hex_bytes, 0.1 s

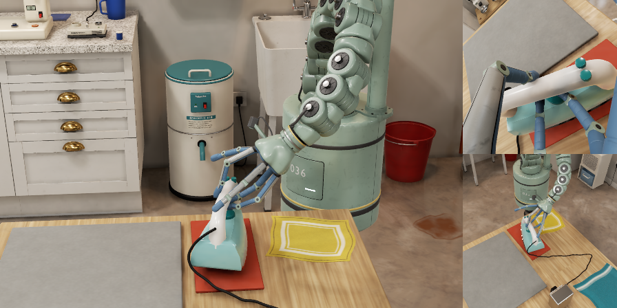R -27 813 1541, -75 67 -3, 67 75 2, 21, tips 0 -12 193, 126 -41 175, 12 17 195, -11 15 195, -126 -41 175. Camera 972, 0 42 91, 100 1 0

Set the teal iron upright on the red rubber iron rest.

7FA80E7FB7F57E87F5F708008008008008008008008008007F680C80D800800800
